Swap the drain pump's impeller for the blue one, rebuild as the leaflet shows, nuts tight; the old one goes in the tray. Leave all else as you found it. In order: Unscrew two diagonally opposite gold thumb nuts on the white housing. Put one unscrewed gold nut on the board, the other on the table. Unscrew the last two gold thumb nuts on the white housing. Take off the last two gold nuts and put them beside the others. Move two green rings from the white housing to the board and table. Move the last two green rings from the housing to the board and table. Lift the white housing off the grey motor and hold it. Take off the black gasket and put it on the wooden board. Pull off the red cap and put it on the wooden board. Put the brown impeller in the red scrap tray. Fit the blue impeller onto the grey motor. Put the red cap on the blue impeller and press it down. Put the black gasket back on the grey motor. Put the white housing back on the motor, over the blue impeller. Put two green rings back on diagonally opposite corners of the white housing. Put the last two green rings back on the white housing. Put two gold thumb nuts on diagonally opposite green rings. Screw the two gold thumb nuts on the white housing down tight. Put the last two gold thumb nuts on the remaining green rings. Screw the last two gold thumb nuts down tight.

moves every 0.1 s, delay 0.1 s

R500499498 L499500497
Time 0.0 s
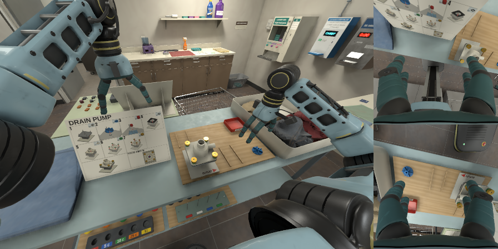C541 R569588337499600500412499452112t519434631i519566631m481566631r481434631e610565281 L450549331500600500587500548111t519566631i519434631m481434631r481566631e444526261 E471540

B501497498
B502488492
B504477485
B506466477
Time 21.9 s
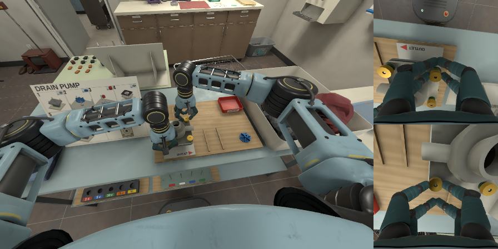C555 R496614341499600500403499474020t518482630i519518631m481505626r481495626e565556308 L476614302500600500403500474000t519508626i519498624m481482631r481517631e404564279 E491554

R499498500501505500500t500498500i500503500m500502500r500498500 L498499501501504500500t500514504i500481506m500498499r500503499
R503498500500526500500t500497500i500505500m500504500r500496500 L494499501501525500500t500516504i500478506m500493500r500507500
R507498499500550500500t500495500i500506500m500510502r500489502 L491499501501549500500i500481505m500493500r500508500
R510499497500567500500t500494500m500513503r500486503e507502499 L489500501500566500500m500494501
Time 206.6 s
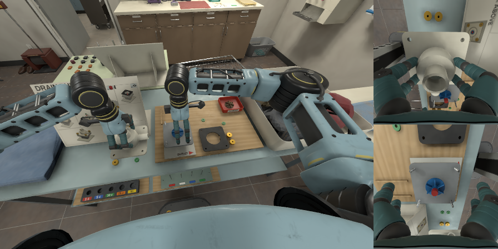C555 R494606322500600500515500401112t519420622i519580622m481580623r481420623e570550307 L441601303500600500485500599059t519538625i519462625m481462624r481538624e381555257 E491554

R573519502 Li503529491m503529491r503471491
R571526500 Li503529491m503529491r503471491
R562532499 Li503529491m503529491r503471491
R548536500 Li503529491m503529491r503471491
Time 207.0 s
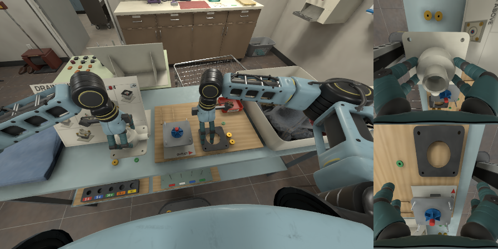C555 R518611323499600500515500401112t519420622i519580622m481580623r481420623e591553299 L441601303500600500485500599059t519538625i519462625m481462624r481538624e380555257 E491554

R532534501e518507485 Li503529491m503529491r503471491
R517529500 Li503529491m503529491r503471491
R507519499 Li503529491m503529491r503471491
R502510499 Li503529491m503529491r503471491
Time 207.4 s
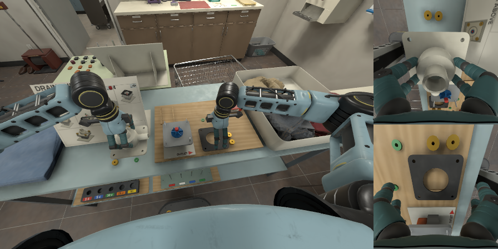C555 R531623324500600499515500401112t519420622i519580622m481580623r481420623e600556292 L441601304500600500485500599059t519538625i519462625m481462624r481538624e380555257 E491554

Li503529491m503529491r503471491
Li503529491m503529491r503471491
Li503529491m503529491r503471491
Li503529491m503529491r503471491
Li503529491m503529491r503471491
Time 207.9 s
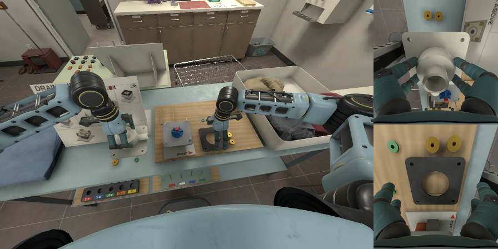C555 R532626323500600500515500401112t519420622i519580622m481580623r481420623e600556292 L441601304500600500485500599059t519538625i519462625m481462624r481538624e380555257 E491554

Li503529491m503529491r503471491
R499500499 Li503529491m503529491r503471491
Li503529491m503529491r503471491
Li503529491m503529491r503471491
Li503529491m503529491r503471491
Li503529491m503529491r503471491
Li503529491m503529491r503471491
R500500499 Li503529491m503529491r503471491
R500506499 Li503529491m503529491r503471491
R500513499 Li503529491m503529491r503471491
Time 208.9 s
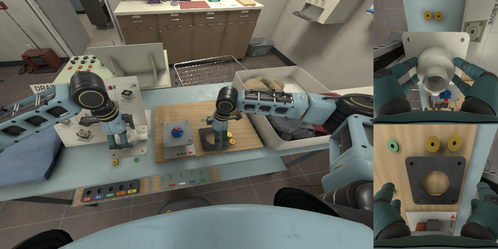C555 R532626324500600500515500401112t519420622i519580622m481580623r481420623e600557292 L441601304500600500485500599059t519538625i519462625m481462624r481538624e380555257 E491554

R500519499 Li503529491m503529491r503471491
R499521499 Li503529491m503529491r503471491
R499519499 Li503529491m503529490r503471491
R499516498 Li503529491m503529490r503471491
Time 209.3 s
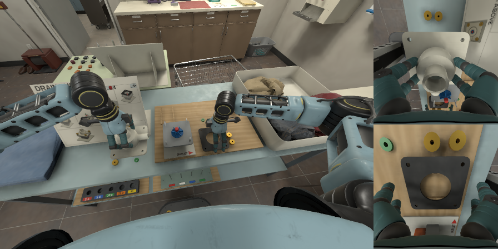C555 R532632324500600499515499401112t519420622i519580622m481580623r481420623e599559292 L441601304500600500485500599059t519538625i519462625m481462624r481538624e380555257 E491554

R500512498 Li503529491m503529491r503471491
R500508499 Li503529491m503529491r503471491
R500505499 Li503529491m503529491r503471491
Li503529491m503529491r503471491
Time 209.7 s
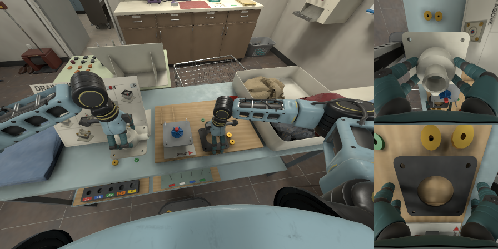C555 R531637323500600500515499401112t519420622i519580622m481580623r481420623e598561292 L441601304500600500485500599059t519538625i519462625m481462624r481538624e380555257 E491554

Li503529491m503529491r503471491
Li503529491m503529491r503471491
Li503529491m503529491r503471491
Rt500506504i500494504m500493504r500507504 Li504529491m503529491r503471491
R501499499t500512508i500488508m500487508r500513508 Li504529491m503529491r503471491
Li504529491m503529491r503471491
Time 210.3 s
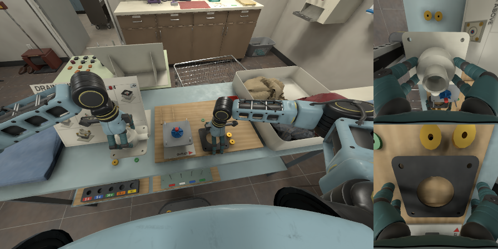C555 R531637323500600500515500401112t519421623i519579623m481579623r481421623e598561292 L441601304500600500485500599059t519538625i519462625m481462624r481538624e380555257 E491554

Rt500511506i500488506m500489506r500507504 Li504529491m503529491r503471491
R501500499t500502500i500497501m500496501r500503501 Li504529491m503529490r503471491
Rt500506502i500491504m500490504r500510504 Li504529491m503529490r503471491
Rt500511504i500484506m500483506r500517506 Li504529491m503529491r503471491
R501499499t500512504i500482506m500481506r500519506 Li504529491m503529491r503471491
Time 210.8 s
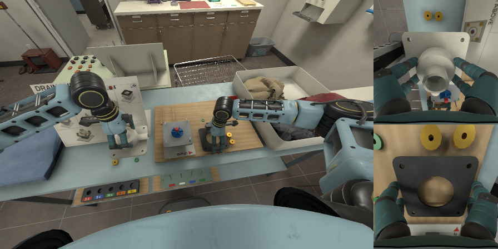C555 R532637324500600500515500401112t519427627i519573627m481573627r481427627e598561292 L441601304500600500485500599059t519538625i519462625m481462624r481538624e380555258 E491554

R501498499m500482506 Li504529491m503529491r504471491
R501495499t500511504 Li504529491m504529490r504471491
R501491499 Li504529491m504529490r504471491
R500488499r500517506 Li504529491m504529490r504471491
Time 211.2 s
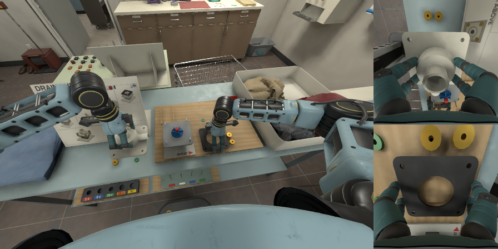C555 R532636323500600500515500401112t519428627i519572628m481572628r481428627e598561292 L441601304500600500485500599059t519538625i519462625m481462624r481538624e380555257 E491554

R500486499 Li504529491m504529490r504471491
R500485499 Li504529491m504529490r504471491
R500484499 Li504529491m504529491r504471491
R500483499 Li504529491m504529491r504471491
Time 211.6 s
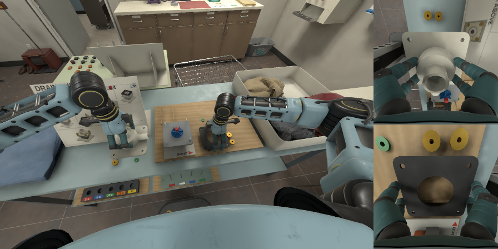C555 R532632323500600500515500401112t519428627i519572628m481572628r481428627e599559292 L441601304500600500485500599059t519538625i519462625m481462624r481538624e380555257 E491554

R501484499 Lt499482496i504529491m504529490r504471491
R501489499 Li504529491m504529490r504471491
Li504529491m504529491r504471491
R500498499 Li504529491m504529491r504471491
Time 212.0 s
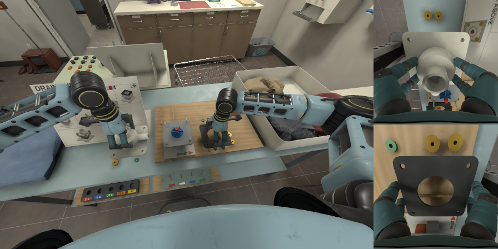C555 R532627323500600500515500401112t519428627i519572628m481572628r481428627e600558292 L441601304500600500485500599060t519538625i519462625m481462624r481538624e380555257 E491554

Li504529491m504529491r504471491
Li504529491m504529491r504471491
R500498499 Li504529491m504529491r504471491
R499491499 Li504529491m504529491r504471491
R497482499 Li504529491m504529491r504471491
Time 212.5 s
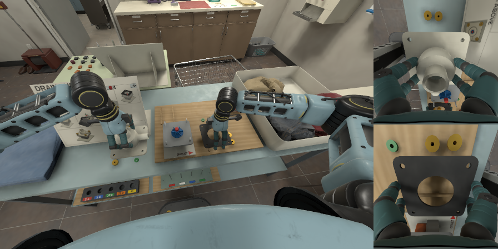C555 R532626323500600500515500401112t519428627i519572628m481572628r481428627e600557292 L441601304500600500485500599060t518538625i519462625m481462624r481538624e380555257 E491554

R490472497 Li504529491m504529491r504471491
R480464496e489487511 Li504529491m504529491r504471491
R466460496e478485519 Li504529491m504529491r504471491
R455461497e466486525 Li504529491m504529491r504471491
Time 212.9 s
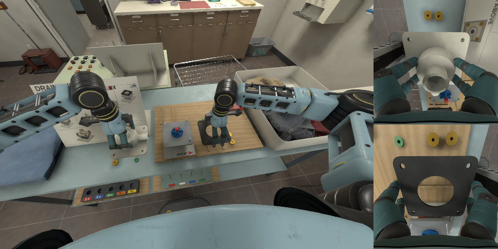C555 R527617323500600500515500401112t519428627i519572628m481572628r481428627e599555293 L441601304500600500485500599060t518538625i519462625m481462624r481538624e380555257 E491554

R446466498e456489528 Li504529491m504529491r504471491
R441471498e451489527 Li504529491m504529491r504471491
R437479497 Li504529491m504529491r504471491
R436486496 Li504529491m504529491r504471491
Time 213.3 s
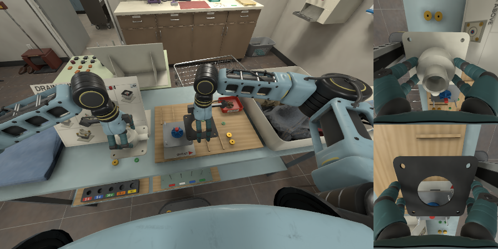C555 R509606322501600500515499401112t519428627i519572628m481572628r481428628e585550302 L441601304500600500485500599060t518538625i519462625m481462624r481538624e380554257 E491554

R440498496 Li504529491m504529491r504471491
R449508496 Li504529491m504529491r504471491
R467517497 Li504529491m503529491r504471491
R483521498 Li504529491m503529491r503471491
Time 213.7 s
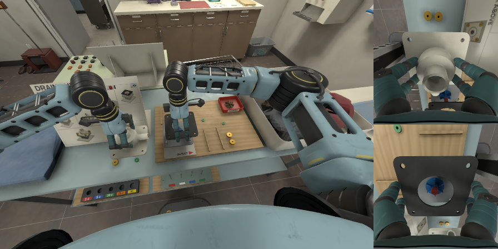C555 R489605321501600499515499401112t519428627i519572628m481572628r481428628e566550308 L441601303500600500485500599060t518538625i519462625m481462624r481538624e381554257 E491554

R495519499t500511505i500485506 Li504529491m503529491r503471491
R500515500 Li504529491m503529491r503471491
Li504529491m503529491r503471491
Li504529491m503529491r503471491
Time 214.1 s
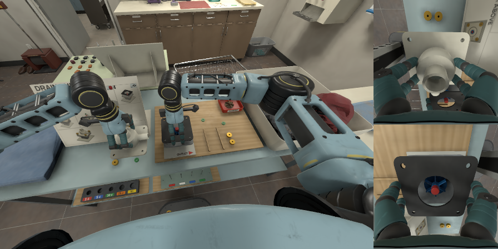C555 R486611321501600499515499401112t519429628i519572628m481572628r481428628e561553308 L441601303500600500485500599060t518538625i519462625m481462624r481538624e381554257 E491554

Li504529491m503529491r503471491
R501500499 Li504529491m503529491r503471491
Li504529491m503529491r503471491
Li504529491m503529491r503471491
Li504529491m503529491r503471491
R502499499 Li504529491m503529490r503471491
Li504529491m503529490r503471491
Li504529491m503529491r503471491
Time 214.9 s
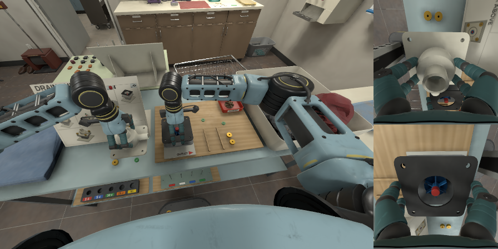C555 R487612321500600500515500401112t519429628i519572628m481572628r481428628e562554308 L441601303500600500485500599060t518538625i519462625m481462624r481538624e381554257 E491554

Li503529491m503529491r503471491
Li503529491m503529491r503471491
Li503529491m503529491r503471491
Li503529491m503529491r503471491
R501500499 Li503529491m503529491r503471491
R502500499501499500500 Li503529491m503529491r503471491
R502501499501499499500 Li503529491m503529491r503471491
R502502499 Li503529491m503529491r503471491
R501503499 Li503529491m503529490r503471491
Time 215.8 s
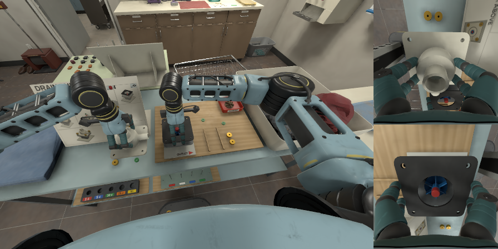C555 R487612322501600500516500401112t519429628i519572628m481572628r481428628e562554308 L441601303500600500485500599060t518538625i519462625m481462624r481538624e381554257 E491554

R501504499t500511504i500485505m500481506r500517506 Li503529491m503529490r503471491
R501504499 Li503529491m503529491r503471491
Li503529491m503529491r503471491
Li503529491m503529491r503471491
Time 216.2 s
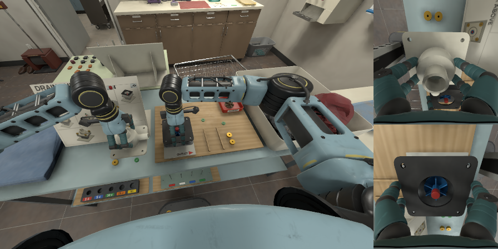C555 R487614322501600500516500401112t519429628i519572628m481572628r481428628e562554308 L441601303500600500485500599060t518538625i519462625m481462624r481538624e381554257 E491554

Li503529491m503529490r503471491
Li503529491m503529490r503471491
Li503529491m503529491r503471491
R501503499 Li503529491m503529491r503471491
R501509500 Li503529491m503529491r503471491
R501513500 Li503529491m503529490r503471491
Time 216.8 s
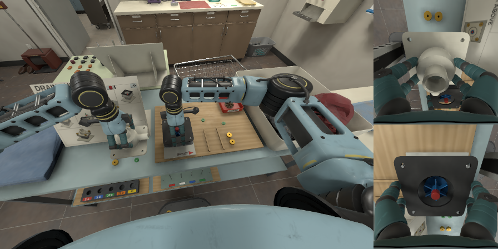C555 R487615322501600500516500401112t519429628i519572628m481572628r481428628e562554308 L441601303500600500485500599060t518538625i519462625m481462624r481538624e381555257 E491554

R501515500 Li503529491m503529490r503471491
R501512499 Li503529491m503529490r503471491
R501509498e499501500 Li503529491m503529491r503471491
R501505498 Li503529491m503529491r503471491
